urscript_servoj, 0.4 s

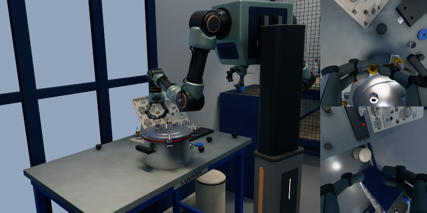R joints -11 26 140 18 -91 20, 443 -280 319, 58 1 -81, 81 1 58, 34, tips 0 -26 129, 12 25 131, -12 25 131. L joints 7 6 105 6 -110 59, 448 262 184, 2 0 -100, -53 -85 -1, 13, tips 0 16 129, 12 -13 130, -12 -15 131. Torso joints 943. Base. Camera -834 982 556, 85 -49 -20, -51 -86 -4
servoj([-0.1851, 0.4624, 2.4489, 0.3203, -1.5843, 0.3440]) # right
rq_move(186) # right
set_thumb([0.000, -0.026, 0.129]) # right
set_index([0.012, 0.025, 0.131]) # right
set_middle([-0.012, 0.025, 0.131]) # right
servoj([0.1142, 0.0981, 1.8397, 0.1088, -1.9278, 1.0382]) # left
rq_move(229) # left
set_thumb([0.000, 0.016, 0.129]) # left
set_index([0.012, -0.013, 0.130]) # left
set_middle([-0.012, -0.015, 0.131]) # left
set_torso([0.943])
set_base([0.000, 0.000, 0.0000])

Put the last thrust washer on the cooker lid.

servoj([-0.1833, 0.4620, 2.4461, 0.3205, -1.5841, 0.3427]) # right
rq_move(187) # right
servoj([-0.1297, 0.4286, 2.1865, 0.4771, -1.9783, 1.2793]) # left
rq_move(255) # left
set_thumb([0.000, 0.013, 0.128]) # left
set_index([0.012, -0.010, 0.129]) # left
set_middle([-0.012, -0.010, 0.128]) # left
set_base([0.000, 0.000, -0.0003])
